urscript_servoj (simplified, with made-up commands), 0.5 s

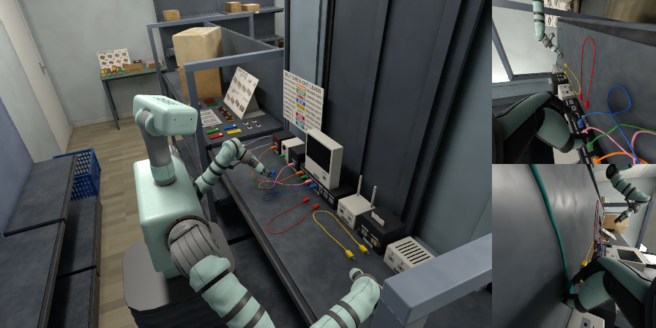R joints 22 53 -19 86 113 -59 -95, 530 -311 12, 71 6 -71, -9 100 0, 6, tips 13 27 104, 13 54 105, 6 38 52. L joints 12 23 11 130 82 -106 -36, 436 257 116, 67 17 -72, -25 97 0, 14, tips 13 -21 104, 13 -58 105, 5 -37 62. Torso joints 387. Base. Camera -9 -773 882, 27 80 -53, 93 -36 -7
right: servoj([0.3884, 0.9290, -0.3387, 1.5040, 1.9646, -1.0289, -1.6555])
right: rq_move(235)
right: set_thumb([0.013, 0.027, 0.104])
right: set_index([0.013, 0.054, 0.105])
right: set_middle([0.006, 0.038, 0.052])
left: servoj([0.2082, 0.3963, 0.1887, 2.2673, 1.4248, -1.8527, -0.6310])
left: rq_move(210)
left: set_thumb([0.013, -0.021, 0.104])
left: set_index([0.013, -0.058, 0.105])
left: set_middle([0.005, -0.037, 0.062])
set_torso([0.387])
set_base([0.000, 0.000, 0.0000])

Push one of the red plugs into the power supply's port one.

right: rq_move(202)
right: set_thumb([0.013, 0.019, 0.104])
right: set_index([0.013, 0.060, 0.105])
right: set_middle([0.006, 0.037, 0.057])
left: rq_move(209)
left: set_index([0.012, -0.059, 0.105])
set_base([0.000, 0.000, 0.0002])
